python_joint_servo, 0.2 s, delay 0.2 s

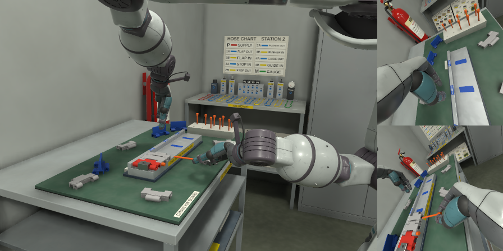R joints 14 7 -62 114 -53 -90 154, 479 125 72, 81 40 -43, 33 -91 -23, 0, tips 22 45 153, 24 72 154, 9 56 78. L joints 106 29 -121 88 81 -41 22, 747 61 127, -9 22 -97, -72 66 22, 8, tips 22 -38 153, 24 -78 155, 9 -55 92. Torso joints 552. Base. Camera -131 793 424, 68 -69 -25, -71 -71 2
right.servo_j([0.239, 0.129, -1.081, 1.988, -0.925, -1.571, 2.685])
right.gripper.move(0.000)
right.move_thumb(0.022, 0.045, 0.153)
right.move_index(0.024, 0.072, 0.154)
right.move_middle(0.009, 0.056, 0.078)
left.servo_j([1.857, 0.498, -2.104, 1.539, 1.408, -0.713, 0.378])
left.gripper.move(0.008)
left.move_thumb(0.022, -0.038, 0.153)
left.move_index(0.024, -0.078, 0.155)
left.move_middle(0.009, -0.055, 0.092)
torso.move(0.552)
base.move(0.000, 0.000, 0.000)

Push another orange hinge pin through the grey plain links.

right.servo_j([0.236, 0.109, -1.088, 1.930, -0.945, -1.543, 2.741])
right.move_thumb(0.022, 0.053, 0.150)
right.move_index(0.026, 0.064, 0.152)
right.move_middle(0.009, 0.055, 0.079)
left.servo_j([1.843, 0.468, -2.099, 1.508, 1.343, -0.706, 0.499])
left.gripper.move(0.009)
left.move_thumb(0.022, -0.037, 0.153)
left.move_index(0.024, -0.079, 0.155)
left.move_middle(0.008, -0.054, 0.093)
